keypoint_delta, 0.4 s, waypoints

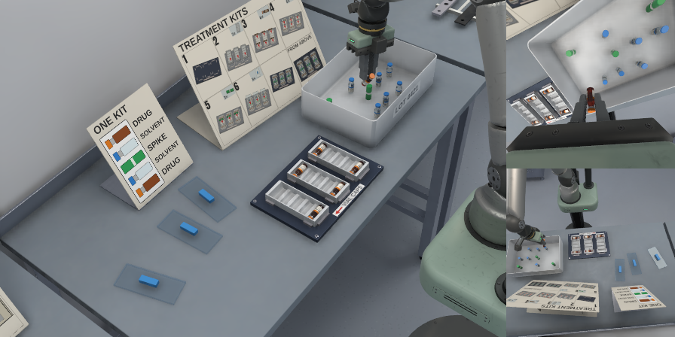R 223 1150 1419, -4 99 -15, 87 11 49, 15. Camera 1312, -4 72 69, 100 6 0

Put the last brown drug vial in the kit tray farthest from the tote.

R454506376460491595458494569
